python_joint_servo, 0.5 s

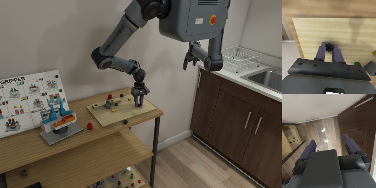R joints -14 -4 24 113 19 -80 -43, 350 -446 164, 24 -21 -95, -3 -98 21, 94. L joints 29 32 -84 94 -59 -50 124, 242 124 30, -3 1 -100, 19 98 1, 25. Torso joints 775. Base. Camera -788 855 775, 72 -52 -47, -57 -82 4
right.servo_j([-0.250, -0.070, 0.415, 1.968, 0.331, -1.398, -0.748])
right.gripper.move(0.094)
left.servo_j([0.504, 0.551, -1.466, 1.637, -1.031, -0.867, 2.170])
left.gripper.move(0.025)
torso.move(0.775)
base.move(0.000, 0.000, 0.000)

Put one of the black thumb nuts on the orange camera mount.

left.servo_j([0.506, 0.559, -1.446, 1.672, -1.083, -0.877, 2.211])
left.gripper.move(0.000)
